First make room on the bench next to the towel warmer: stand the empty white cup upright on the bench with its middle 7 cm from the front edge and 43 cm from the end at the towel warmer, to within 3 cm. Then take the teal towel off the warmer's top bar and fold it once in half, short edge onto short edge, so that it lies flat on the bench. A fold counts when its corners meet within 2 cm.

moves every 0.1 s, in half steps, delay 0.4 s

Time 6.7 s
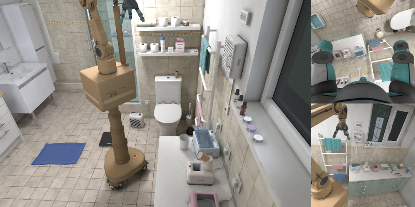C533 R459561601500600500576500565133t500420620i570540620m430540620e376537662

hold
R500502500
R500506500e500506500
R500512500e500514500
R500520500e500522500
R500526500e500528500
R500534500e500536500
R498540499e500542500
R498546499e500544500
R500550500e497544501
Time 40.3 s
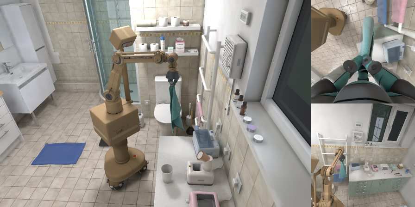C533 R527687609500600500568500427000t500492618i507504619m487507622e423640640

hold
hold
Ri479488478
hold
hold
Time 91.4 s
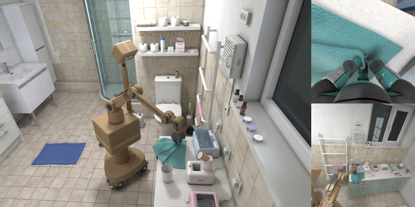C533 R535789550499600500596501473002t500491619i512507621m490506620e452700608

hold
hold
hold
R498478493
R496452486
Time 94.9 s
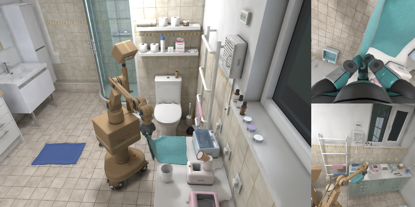C533 R479739516500600500599500483002t500491619i512507621m490506620e420679608

hold
hold
hold
hold
hold
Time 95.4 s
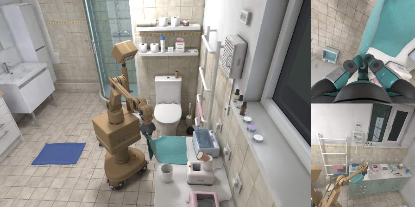C533 R479739516500600500599500483002t500491619i512507621m490506620e420679608

hold
hold
hold
hold
hold
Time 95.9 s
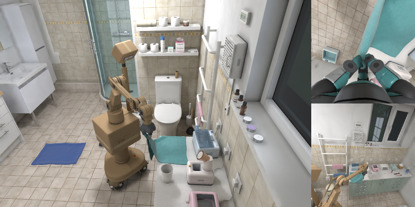C533 R479739516500600500599500483002t500491619i512507621m490506620e420679608

hold
hold
hold
hold
hold
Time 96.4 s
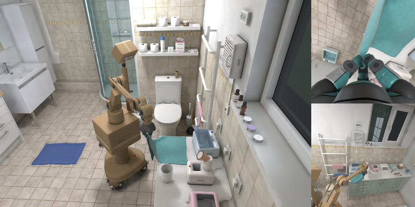C533 R479739516500600500599500483002t500491619i512507621m490506620e420679608

hold
hold
hold
hold
hold
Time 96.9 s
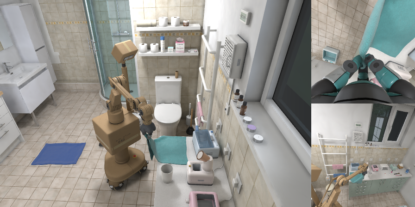C533 R479739516500600500599500483002t500491619i512507621m490506620e420679608

hold
hold
hold
hold
hold
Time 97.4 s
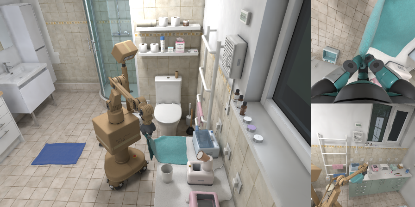C533 R479739516500600500599500483002t500491619i512507621m490506620e420679608

hold
R529508495498498499500
R562518491496498501500
R587528486496498501500
R589528485494498500500
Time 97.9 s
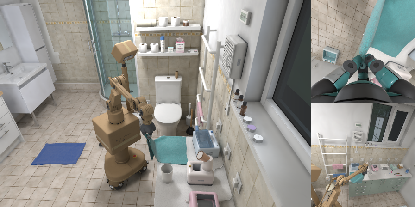C533 R479739516500600500599500483002t500491619i512507621m490506620e420679608

R589528485494498500500
R591530485494498500500
R589534485492498499500
R585540483492498499500
R579550483489498501500
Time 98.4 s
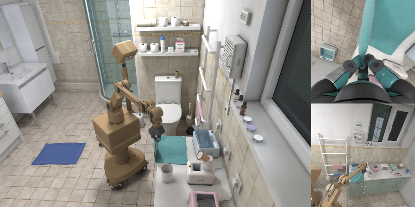C533 R496744513499600497599500484002t500491619i512507621m490506620e429686602

R571562483489500501500
R562570484487500500500
R554574484487500500500
R554578484487498500500
R551576485487500500500
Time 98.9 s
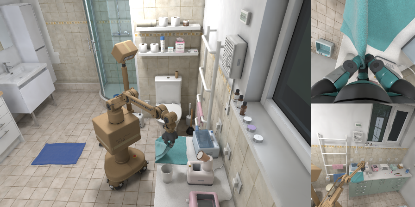C533 R518755508498599489599500486002t500491619i512507621m490506620e443703594

R542564488490500499500
R533550494492500499500
R527542496
R527538496496500499500
R527536496496500499500
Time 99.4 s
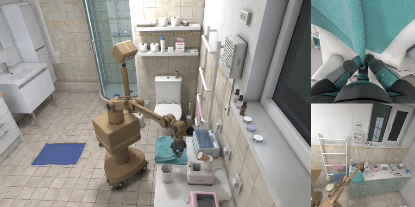C533 R532775504498598479599499486002t500491619i512507621m490506620e454720591

R520528498
R511516499498500499500
Re504522501
hold
Re502506501
